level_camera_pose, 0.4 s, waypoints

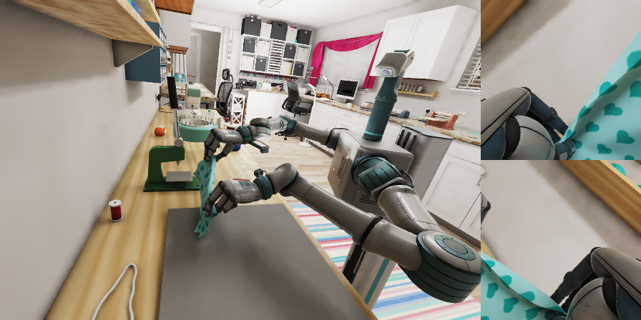R -78 264 639, -61 76 -23, -58 -62 -53, 0, tips 17 30 120, 22 45 118, 4 41 120, -8 28 64, -17 31 57. L -39 340 469, -60 78 -17, 69 62 39, 0, tips 17 -43 122, 24 -60 122, 6 -54 124, -8 -29 64, -17 -31 56. Camera 431, 4 37 93, 99 -11 0
R480566410439576477442438447000t500500500i500500500m500500500r500500500l500500500 L490585367440578483569562539000t500500500i500500500m500500500r500500500l500500500

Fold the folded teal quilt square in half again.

R487570411441577477440439449000t499507498i499496498m501497498l501500501 L497589369447584486576554536000t500480490i499506498m499514493r500500499l501500501
